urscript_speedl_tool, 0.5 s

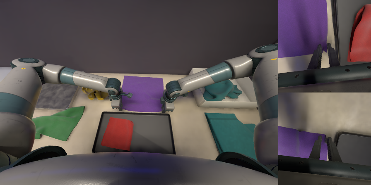R 175 663 306, 0 100 3, -4 3 -100, 19. L -133 663 321, 0 100 2, -4 2 -100, 19. Base. Camera 676, 0 82 57, 100 0 0

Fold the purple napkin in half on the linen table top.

speedl(in_tool([-0.001, -0.012, 0.000, 0.00, 0.00, 0.00]), a=5) # right
rq_move(234) # right
speedl(in_tool([0.000, -0.012, -0.001, 0.00, 0.00, 0.00]), a=5) # left
rq_move(235) # left
set_base([0.000, 0.000, 0.000])
